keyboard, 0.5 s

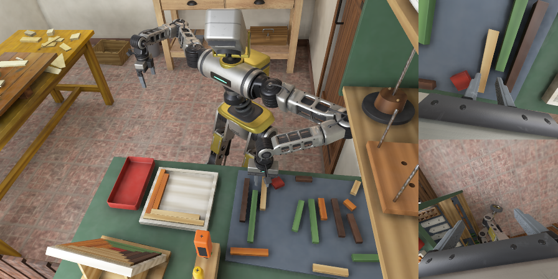R -392 874 1299, 0 100 0, 27 0 96, 110. L 129 991 689, 0 100 0, -98 0 19, 33. Base. Camera 1049, -6 72 69, 100 8 0

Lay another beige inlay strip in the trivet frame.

L> d10 f23 s2
